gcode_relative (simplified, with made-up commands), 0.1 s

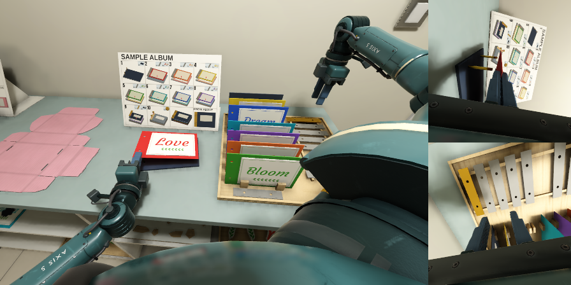R 327 -674 172, 0 3 -100, -75 66 2, 37. L 534 -66 70, 87 -49 -10, 1 -18 98, 1. Base. Head -36 44. Camera 96 -48 486, 58 -42 -69, -59 -81 0

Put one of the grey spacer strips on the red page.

T1 G91 G1 X-4.6 Y-5.6 Z-18.2 A-0.4 B-0.1 C0.0 S40.4
T2 G91 G1 X0.0 Y0.0 Z0.0 A0.0 B0.0 C0.0 S0.4
